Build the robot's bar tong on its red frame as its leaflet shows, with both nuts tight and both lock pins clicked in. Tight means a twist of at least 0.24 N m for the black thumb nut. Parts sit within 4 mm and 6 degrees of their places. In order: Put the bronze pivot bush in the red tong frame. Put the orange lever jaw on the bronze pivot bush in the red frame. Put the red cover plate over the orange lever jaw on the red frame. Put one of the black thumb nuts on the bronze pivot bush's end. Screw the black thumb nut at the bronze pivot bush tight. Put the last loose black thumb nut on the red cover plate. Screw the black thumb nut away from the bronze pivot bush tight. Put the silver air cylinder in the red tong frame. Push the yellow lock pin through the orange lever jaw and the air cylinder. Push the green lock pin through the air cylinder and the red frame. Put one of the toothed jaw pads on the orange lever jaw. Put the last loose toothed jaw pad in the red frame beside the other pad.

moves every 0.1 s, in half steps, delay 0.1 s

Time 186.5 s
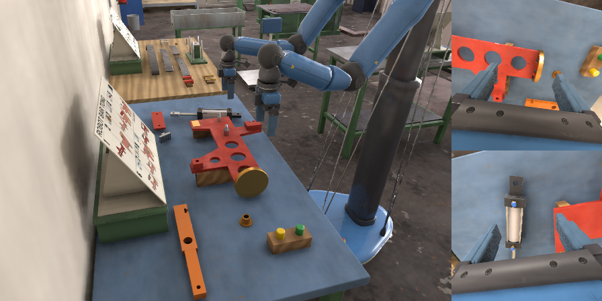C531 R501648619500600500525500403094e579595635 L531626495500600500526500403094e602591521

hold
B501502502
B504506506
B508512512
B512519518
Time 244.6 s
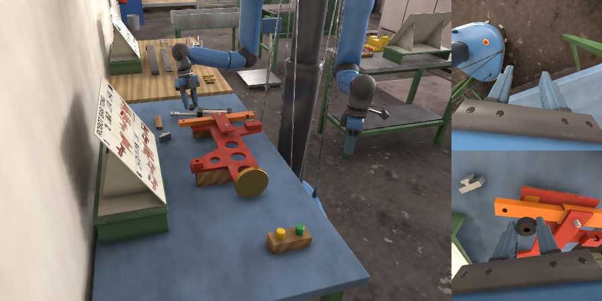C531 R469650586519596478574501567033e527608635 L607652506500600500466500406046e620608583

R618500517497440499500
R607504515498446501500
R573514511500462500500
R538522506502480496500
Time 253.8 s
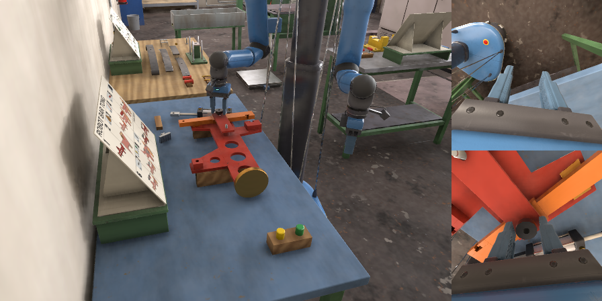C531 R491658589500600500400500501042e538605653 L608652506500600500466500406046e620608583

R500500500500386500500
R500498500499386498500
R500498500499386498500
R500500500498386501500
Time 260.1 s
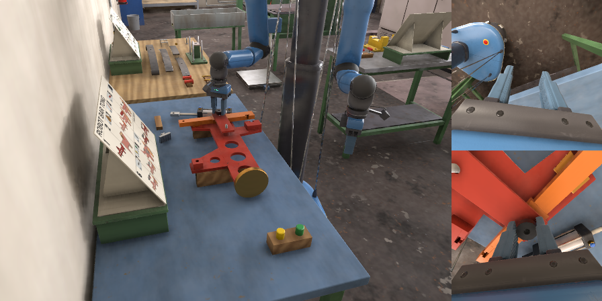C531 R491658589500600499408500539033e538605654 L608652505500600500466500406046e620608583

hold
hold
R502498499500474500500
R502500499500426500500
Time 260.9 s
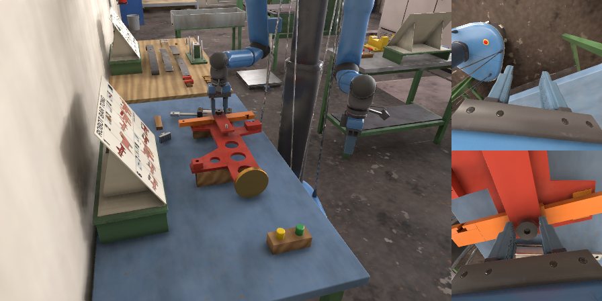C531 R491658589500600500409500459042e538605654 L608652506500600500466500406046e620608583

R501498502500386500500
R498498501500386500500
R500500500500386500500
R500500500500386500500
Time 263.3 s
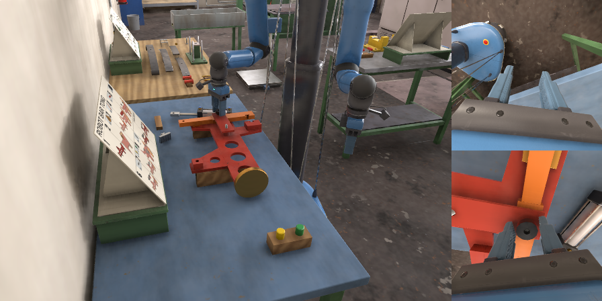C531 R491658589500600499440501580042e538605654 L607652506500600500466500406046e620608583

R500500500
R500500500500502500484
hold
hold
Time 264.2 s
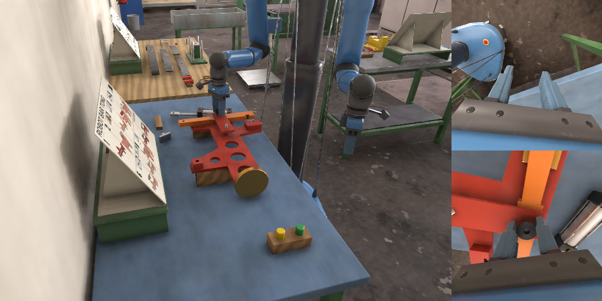C531 R491658589500600500447500585033e538605654 L607652506500600500466500406046e620608583

R503500501500604500500
R503500501500614500500
R503500501499616498500
R503502501499616498500
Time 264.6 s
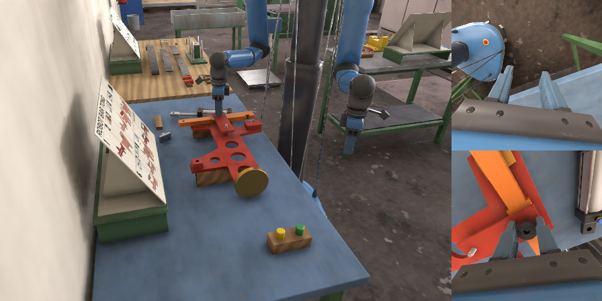C531 R491658589500600499527501596033e538605654 L607652506500600500466500406046e620608583

R503502501502616499500
R502500499502616499500
R502502499499616498500
R502502499499616498500
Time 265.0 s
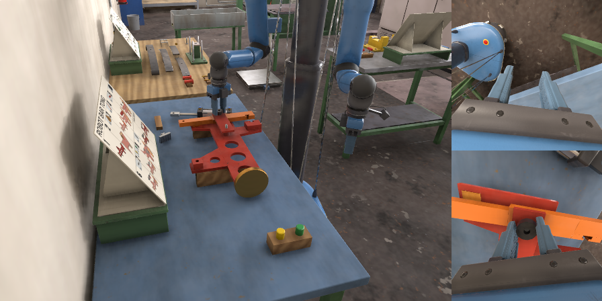C531 R492658589500600499592500540033e538605654 L607652506500600500466500406046e620608583

R502502499500616500500
R502502499502616499500
R502502499501614497500
R502502499499614498500
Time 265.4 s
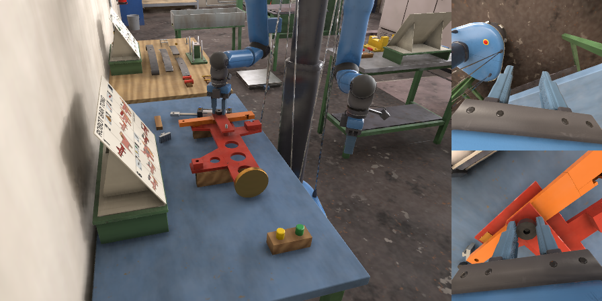C531 R492658589500600500589500454033e538605654 L608652506500600500466500406046e620608583

R502502499499616498500
R500500500499616498500
R500500500500616500500
R500500500500614500500
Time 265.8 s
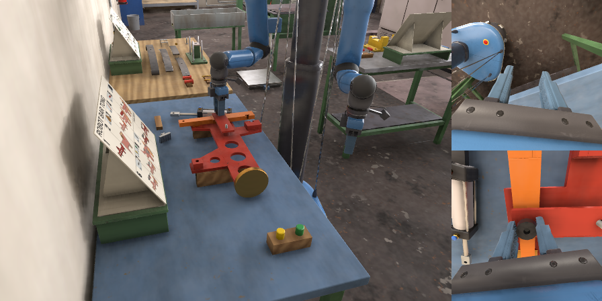C531 R492658589500600500520500402033e538605654 L608652505500600500466500406046e620608583

R500500500499614498500
R498502501500614500500
R498502501500614500500
R498500501500614500500
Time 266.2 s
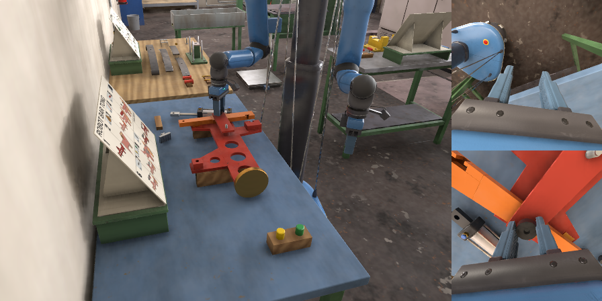C531 R491658589500600500437500422033e538605654 L608652505500600500466500406046e620608583

R498502501500616500500
R499502503500616500500
R499502503502614499500
R499502503502614499500
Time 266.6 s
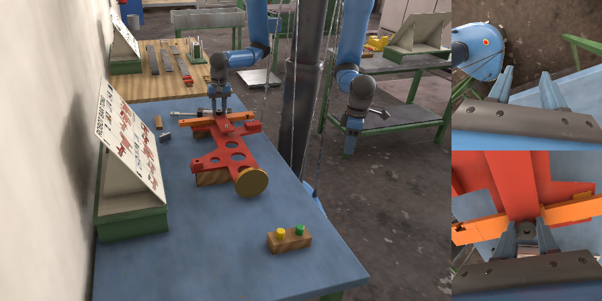C531 R491658589500600500400500500033e538605654 L608652505500600500466500406046e620608583

R499502503500588500514
R499502503500540500509
R499502503502510499500
R501500502
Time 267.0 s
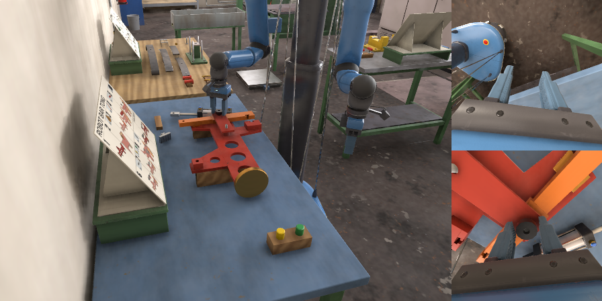C531 R491659589500600500408500539047e538605654 L607652506500600500466500406046e620608583

R500498500500472500500
R500498500500426500500
R502500499500396500500
R502500499498386501500
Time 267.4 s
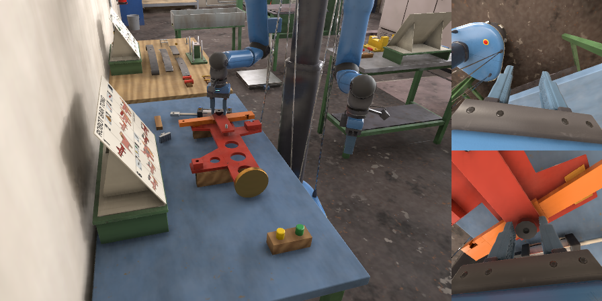C531 R491659589500600500400500492042e538605654 L607652506500600500466500406046e620608583

R500500500498386501500
R500500500500386500500
R500500500500384500500
R500500500500386500500
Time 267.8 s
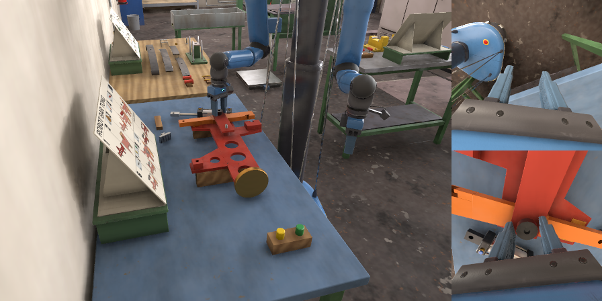C531 R491659589500600500444500417042e538605654 L607652506500600500466500406046e620608583

R500498500500386500500
R500498500500386500500
R501500502500386500500
R501500502500386500500
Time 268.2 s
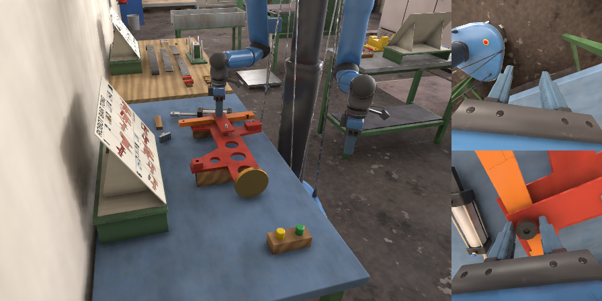C531 R492659589500600500528500404042e538605654 L608652506500600500466500406046e620608583

R500500500500386500500
R500500500500386500500
R500500500500384500500
R500500500498384501500
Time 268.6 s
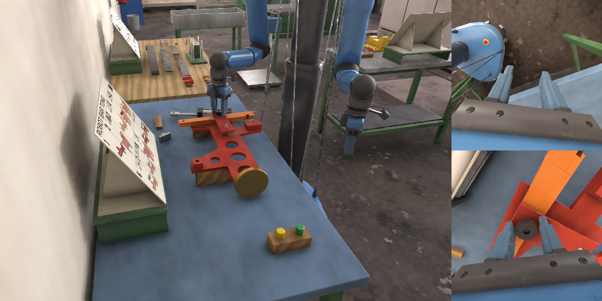C531 R492659589500600500592499461042e538605654 L607652506500600500466500406046e620608583

R500500500498386501500
R500498500500386500500
R500498500500386500500
R500500500500386500500
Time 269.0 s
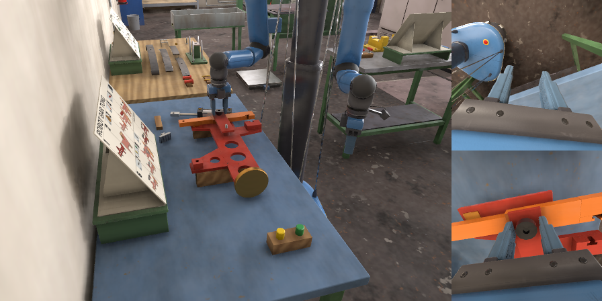C531 R492658589501600499589500546042e538605654 L608652506500600500466500406046e620608583

R500500500499386503500
R500500500498386501500
R501500502500384500500
R498500501500386500500
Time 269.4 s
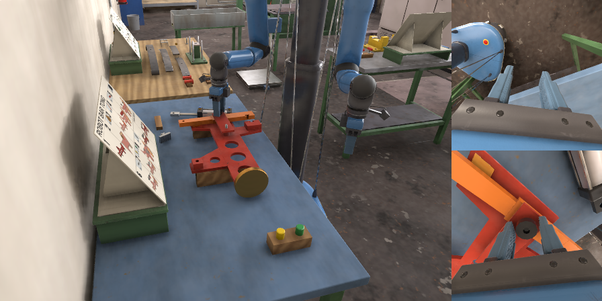C531 R492659589501600500520500598042e538605654 L607652506500600500466500406046e620608583

R500498500500386500500
R500498500498386501500
R500500500498412501500
R501500502500460500500
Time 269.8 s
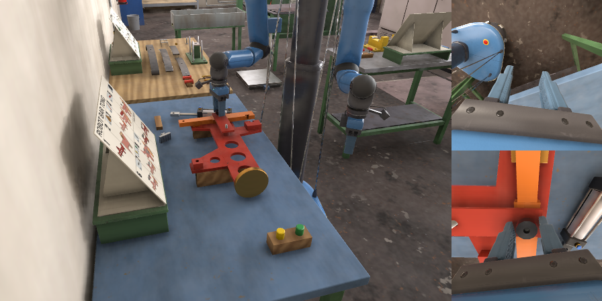C531 R491659589501600500443501582042e539605654 L607652506500600500466500406046e620608583

R501500502500490500500
hold
hold
R500498500500500500484
hold
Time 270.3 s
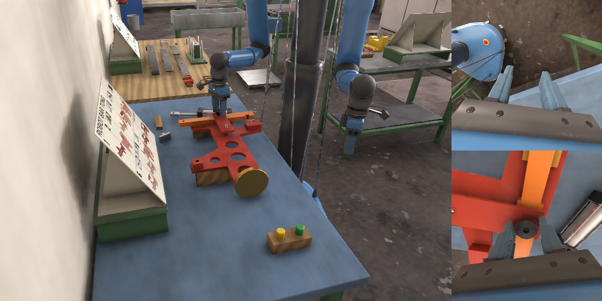C531 R492659590501600500440501580042e539605654 L607652506500600500466500406046e620608583

R500500500
hold
hold
hold
R500500500500528500492
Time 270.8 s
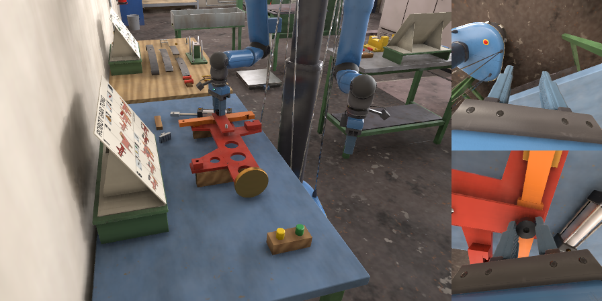C531 R492658590501600500440501580031e539605654 L608652506500600500466500406046e620608583

R499500498500574500500
R499502498500604500500
R499502498500614500500
R497502499502614499500
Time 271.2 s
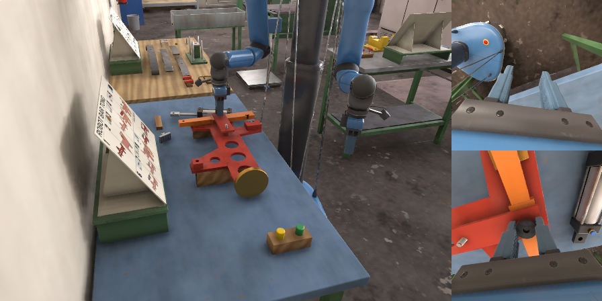C531 R492658589500600499506501600031e538605654 L608652506500600500466500406046e620608583

R497502499502614499500
R497502499500616500500
R498502501500616500500
R498500501502614499500
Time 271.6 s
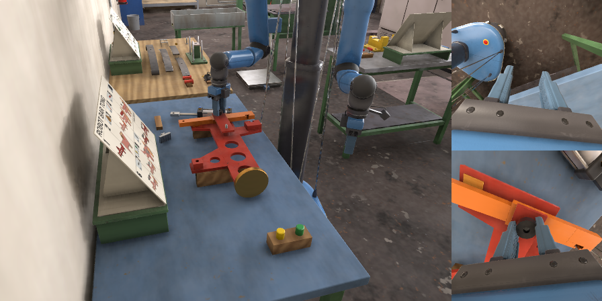C531 R492659589500600499581501558031e538605654 L608652505500600500466500406046e620608583

R498500501502614499500
R499500503500614500500
R499500503499614498500
R501500502499616498500
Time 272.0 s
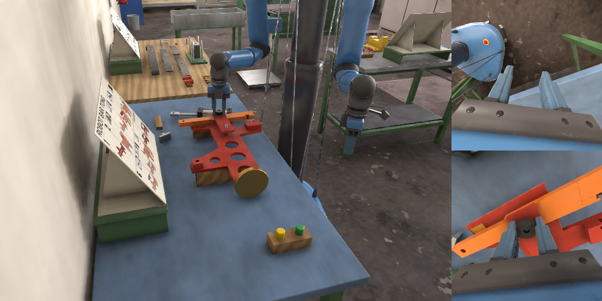C531 R492659589500600499597500475031e538605654 L607652505500600500466500406046e620608583

R501502502501616497500
R501502502501614497500
R503502501499614498500
R503502501499614498500
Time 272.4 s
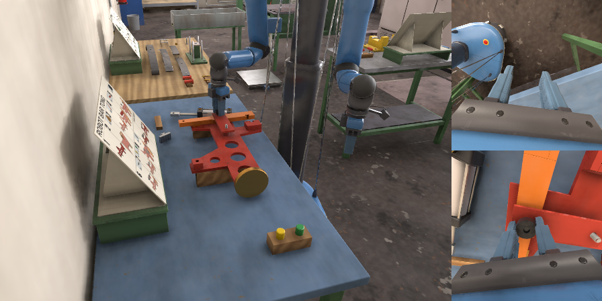C531 R491659589499600500541500409031e538605654 L607652506500600500466500406046e620608583

R504502502499614498500
R503502501499614498500
R504502499499614498500
R504502499499614498500
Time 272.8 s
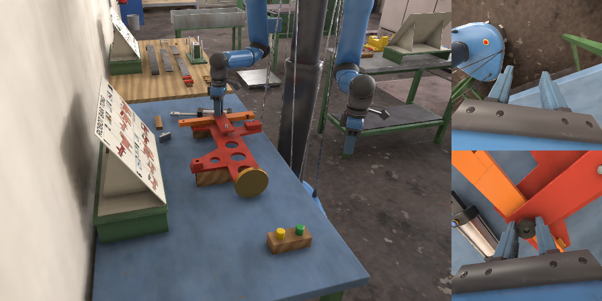C531 R491659589500600500456500410031e538605654 L607652506500600500466500406046e620608583

R504500499499614498500
R503502498499614498500
R503502498499616498500
R502502499499616498500
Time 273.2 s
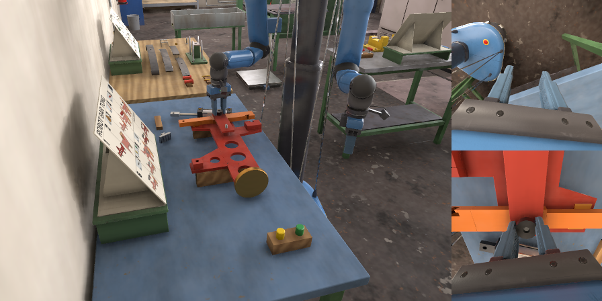C531 R491659590500600500402500478031e538605654 L607652506500600500466500406046e620608583

R501502497499614498500
R501502497500588500515
R501502497500542500511
hold
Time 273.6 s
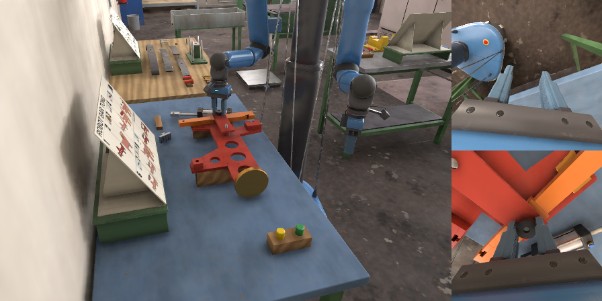C531 R491659590500600500408500539035e538605654 L608652506500600500466500406046e620608583

hold
hold
hold
R501498502500474500500
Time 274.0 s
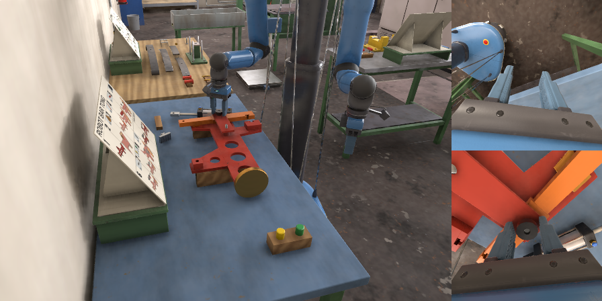C531 R491659589500600500408500539042e538605654 L608652505500600500466500406046e620608583

R501498502500430500500
R500500500499402498500
R500500500499394498500
R500498500498392501500
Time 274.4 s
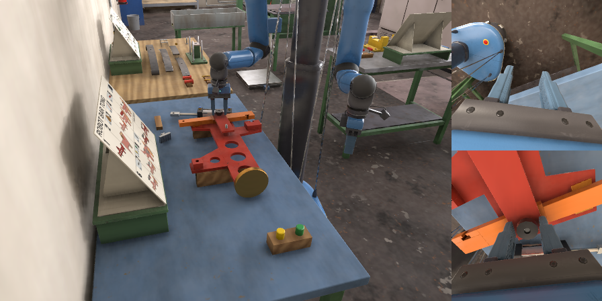C531 R491659589501600500403501474042e538605654 L607652506500600500466500406046e620608583

R500498500498392501500
R498500501500392500500
R498500501500392500500
R500500500500392500500
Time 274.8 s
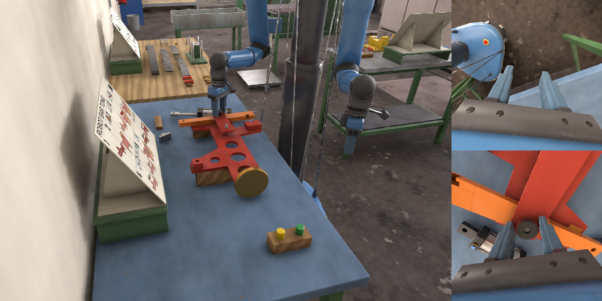C531 R491659589500600500454500411042e538605654 L608652506500600500466500406046e620608583

R500500500500390500500
R500500500500392500500
R500500500500392500500
R500500500498392501500
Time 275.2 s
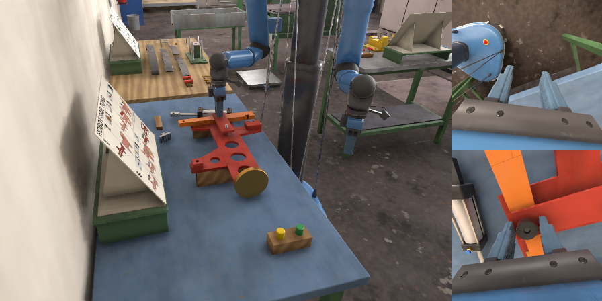C531 R491659589500600500536500407042e538605654 L607652506500600500466500406046e620608583

R500500500498392501500
R500498500500392500500
R500498500500392500500
R500500500500392500500
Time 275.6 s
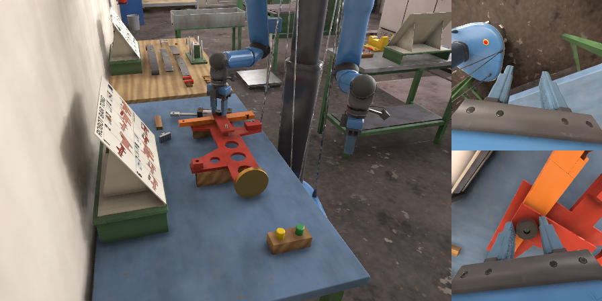C531 R492659589500600499593499464042e538605654 L608652506500600500466500406046e620608583

R500500500501392502500
R500500500501392502500
R501500502500392500500
R501500502499416498500
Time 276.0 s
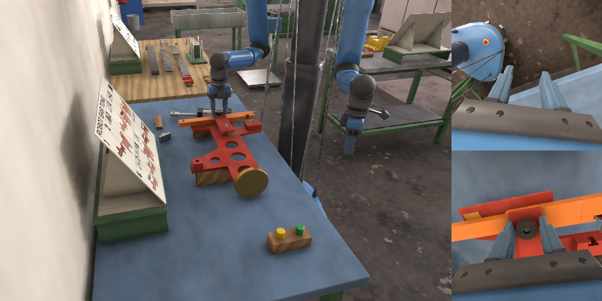C531 R492659589500600500589500546042e538605654 L607652506500600500466500406046e620608583

R500500500500460500500
hold
hold
hold
R500500500500502500480
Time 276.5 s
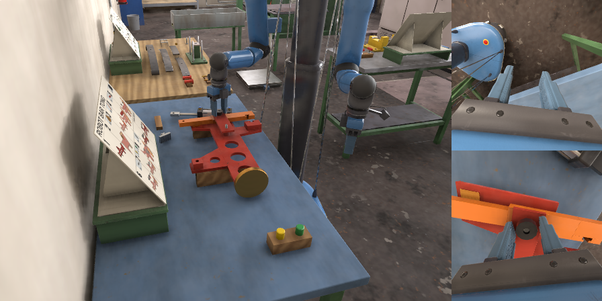C531 R492659589500600500580500560042e538605654 L607652506500600500466500406046e620608583

hold
hold
hold
hold
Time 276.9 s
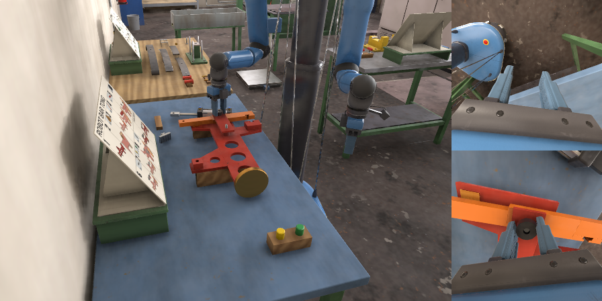C531 R492659589500600500580500560033e538605654 L607652506500600500466500406046e620608583

hold
R501498502500524500500
R501498502500570500500
R501498502500602500500
